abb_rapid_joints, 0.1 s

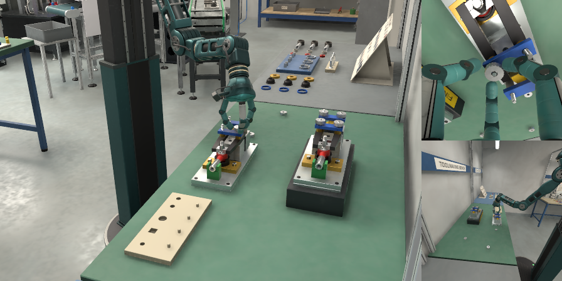R joints 7 27 76 -20 -69 -150, 583 -98 132, -1 0 -100, -81 59 0, 34, tips 0 -25 152, 22 13 153, -22 13 152. Torso joints 837. Base. Camera 1447 -1064 699, -65 63 -43, 70 71 -2
MoveAbsJ [7.2,27.4,76.4,-19.7,-69.1,-149.7], vmax, fine, tool0;
g_MoveTo 34.4;
Set_thumb [0.0,-25.3,151.9];
Set_index [22.0,12.7,152.7];
Set_middle [-22.3,12.9,152.2];
Set_torso [836.9];
Set_base [0.0,0.0,0.0];

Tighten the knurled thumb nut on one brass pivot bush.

MoveAbsJ [9.0,25.6,79.0,-10.2,-65.7,-164.5], vmax, fine, tool0;
g_MoveTo 33.5;
Set_thumb [0.0,-24.8,151.9];
Set_index [21.8,12.4,152.6];
Set_middle [-21.8,12.5,152.1];
Set_base [-0.2,0.0,0.0];
